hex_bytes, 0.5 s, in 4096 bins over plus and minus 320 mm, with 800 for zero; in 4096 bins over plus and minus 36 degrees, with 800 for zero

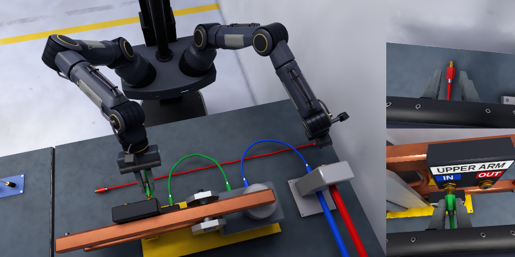R -140 742 156, 15 74 -65, -97 0 -22, 16. L 501 939 392, 47 87 11, 22 0 -98, 30. Base. Camera 1005, -1 91 42, 100 1 0

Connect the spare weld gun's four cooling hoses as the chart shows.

83680483280180F800FEF8007FE7FE800800800B92800800800
